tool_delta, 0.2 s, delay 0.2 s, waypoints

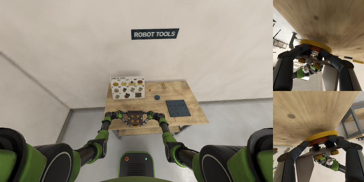R 50 967 380, -81 58 -7, 1 -10 -99, 79, tips 0 -37 147, 12 35 146, -12 85 142. L -80 968 382, 81 58 -11, 4 14 99, 55, tips 0 14 142, 12 -32 148, -12 -85 141. Base. Head 0 52. Camera 1023, 0 79 62, 100 0 0

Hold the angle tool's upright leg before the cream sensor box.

R495499503502500503485t500500501i500488501m500499499 L494501502497499499504t500508504i500503495m500500500 B500500500 E496499
